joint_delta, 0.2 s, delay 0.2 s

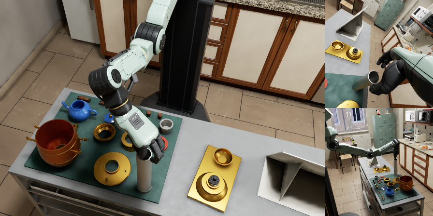R joints 1 61 51 34 -97 -60, 810 113 291, 0 0 -100, 36 93 0, 74, tips 19 9 149, 31 103 150, 8 103 150, -13 48 80. Torso joints 691. Base. Camera 1274 299 1093, -61 -18 -77, -33 94 4

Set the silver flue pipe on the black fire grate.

R503500475504513473499t500500500i500500500m500500500r500500499 B500500500
